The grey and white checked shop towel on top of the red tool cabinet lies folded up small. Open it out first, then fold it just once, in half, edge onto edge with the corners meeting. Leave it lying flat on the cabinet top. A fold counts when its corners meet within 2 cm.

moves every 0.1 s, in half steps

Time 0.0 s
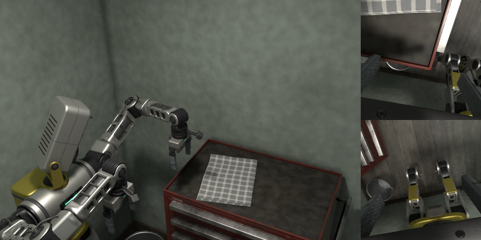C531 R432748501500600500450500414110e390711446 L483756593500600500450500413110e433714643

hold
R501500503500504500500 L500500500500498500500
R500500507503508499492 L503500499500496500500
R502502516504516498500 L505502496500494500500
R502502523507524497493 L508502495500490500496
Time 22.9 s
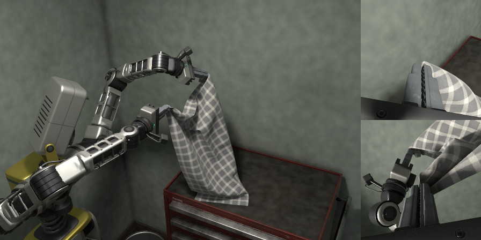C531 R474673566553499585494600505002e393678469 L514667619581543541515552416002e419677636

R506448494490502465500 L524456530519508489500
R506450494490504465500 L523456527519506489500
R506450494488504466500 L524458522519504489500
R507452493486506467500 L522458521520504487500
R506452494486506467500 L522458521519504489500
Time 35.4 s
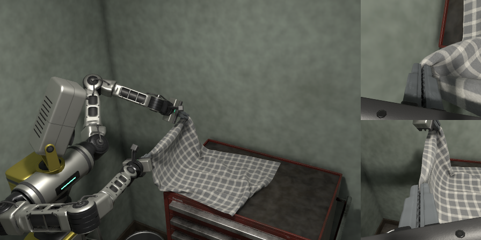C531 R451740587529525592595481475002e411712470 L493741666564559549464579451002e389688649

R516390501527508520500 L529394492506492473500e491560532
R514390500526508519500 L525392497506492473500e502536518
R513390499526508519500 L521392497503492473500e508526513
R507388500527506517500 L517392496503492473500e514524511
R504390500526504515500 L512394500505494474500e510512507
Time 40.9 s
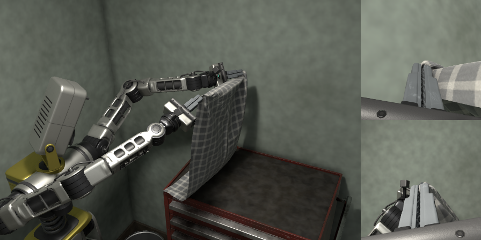C531 R504664563570477567569543442002e407693487 L552677640594499535521582446002e433693641

R503502495
hold
hold
hold
hold
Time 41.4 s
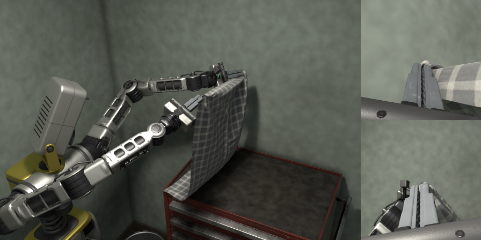C531 R504664563570477567569543442002e407693487 L552677640594499535521582446002e433693641

hold
hold
hold
hold
hold
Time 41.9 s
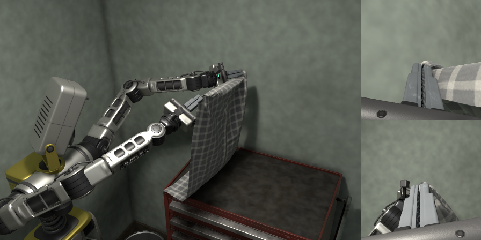C531 R504664563570477567569543442002e407693487 L552677640594499535521582446002e433693641

hold
hold
hold
hold
hold
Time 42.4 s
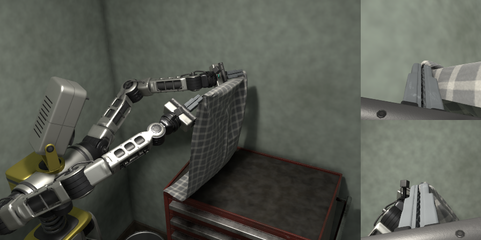C531 R504664563570477567569543442002e407693487 L552677640594499535521582446002e433693641

hold
hold
hold
hold
hold
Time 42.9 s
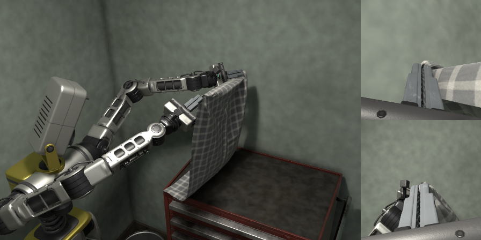C531 R504664563570477567569543442002e407693487 L552677640594499535521582446002e433693641

hold
hold
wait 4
R512522493497506501500 L516520494501500503500
R520546491493510503500 L533538483500502504500
R529566485491512506500 L548554474498504506500
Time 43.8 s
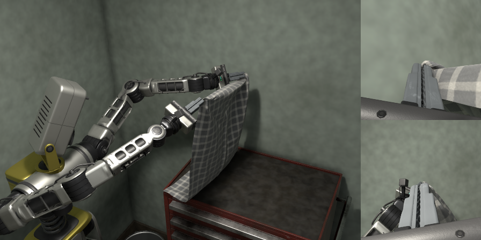C531 R506669562573479565567543439002e408695486 L555680638594501534519582446002e436693639

R532578480491512506500 L556564469497504508500
R531584477488512507500 L555568467498504511500
R534584477488512507500 L553568465498504511500
R535582475488514507500 L548568467495504511500
R536582471488512507500 L543568466494502513500
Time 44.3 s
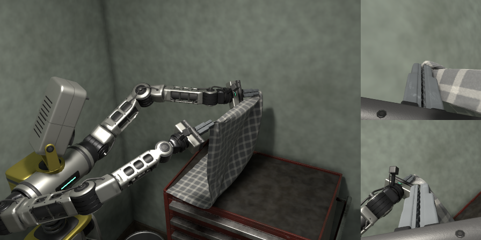C531 R515690556581490558557540428002e412707484 L569698629595510531510581443002e447693628

R534578465487512506500 L540566464495500516500
R535576461487510506500 L536564459496500514500
R536578459485512505500 L533568460499502509500
R534582462482512505500 L533576464503506502500
R528588471476508504500 L527586472509508497500
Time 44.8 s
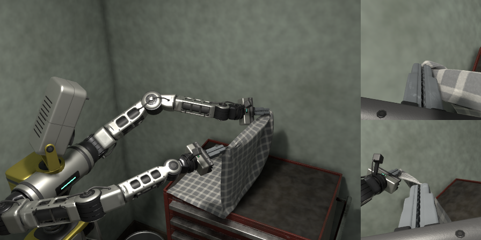C531 R525712546587501550547532418002e414714484 L579717619594520529501581441002e458698616

R516592482472504503500 L516590482512510493500
R486590510471494500500 L489590510511506502500
R457586537471484498500 L463582535506500513500
R440578552473478497500 L447572549508496522500
R435572556473478497500 L442568553510494525500
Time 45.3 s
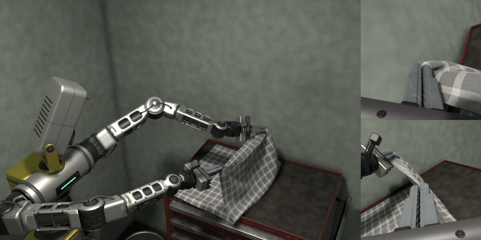C531 R519735551582514555554510417002e415721480 L575740623593523528494585448002e457705623

R433570559474476495500e499532480 L441566555512494529500
R432566561476476494500 L441562557514494530500
R432564561475474491500 L441560557515494529500e474494529
R435564560473474490500e501524503 L440560556515496529500e475492524
R435564560475476491500 L441558555514498530500
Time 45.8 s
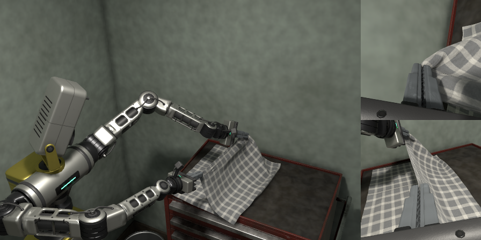C531 R501754567570524568571487431002e415729478 L558757638583543536473587459002e449703633

R436562559476476489500 L444556554512500529500
R437560552475476486500 L444554550510502528500
R440556549476476485500 L445552545511502526500
R441554543476476485500 L448548540511504526500e489484502
R443552540476476485500 L449546538510506525500e492480497
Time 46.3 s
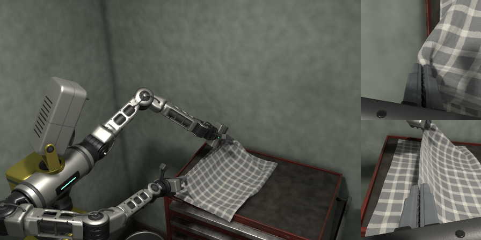C531 R485770581557532576581464454002e415734481 L543771651570559540450581468002e444701637

R446548536479478484500 L451540532509506523500e493480496
R449542534481478485500 L453538529506506523500e495480492
R452536531481478485500 L455534526505508525500e501480487
R454532527484480485500 L458530525505508525500e508480481
R459528523487484487500 L464524522503508521500e506482483
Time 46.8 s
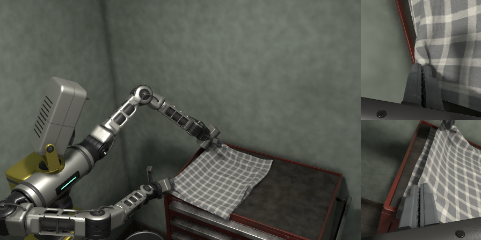C531 R471781590547538580581446478002e415736485 L530781659559571540432569477002e443696634

R469520518489488491500 L473516516502506516500e506488487
R485510509494492494500 L485510509502502508500
hold
R501500498
hold
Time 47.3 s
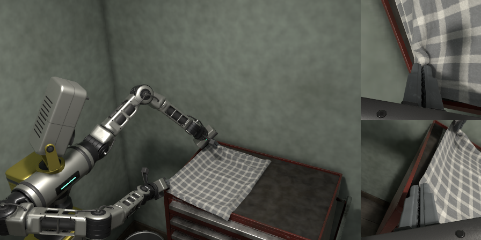C531 R467783592544540581579441486002e415736486 L527784661554574539426565480002e444694633

hold
hold
L500500500
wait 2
R498508499 L502518504
R497516498500500500510 L503534507502500501510
R498516499500500500506 L505532508
R498510499 L504518505500500500521
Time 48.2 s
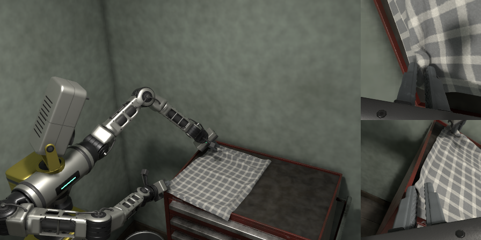C531 R467786592544540581579441486011e415739486 L527789662554574540426564480012e445699634

R498504499500500500503 L502506501
L500502500
hold
R498498499 L498498499500500500504
R491490485 L491480496
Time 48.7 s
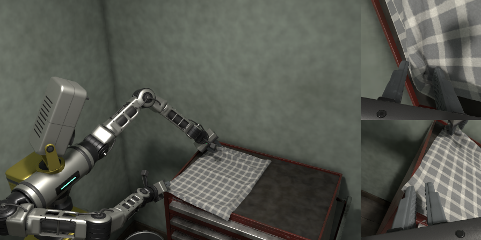C531 R466786592544540581579441486014e414739486 L527790662554574539426564480035e445700635

R483484467 L484460495
R477478454500500500503 L480444490
R472474448e490490434 L481436485
R465470437 L489426476
R459464428 L497416467e479438463
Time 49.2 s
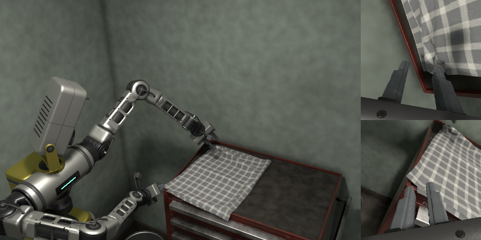C531 R459780579544540581580441486017e412736470 L523775659554574539426564480035e440686630

R456460424 L508412458e473454480
R457464427 L518418454e471476500
R465472444 L522440459e483490504
R475480462 L520458470e492498505
R489490481 L513478484
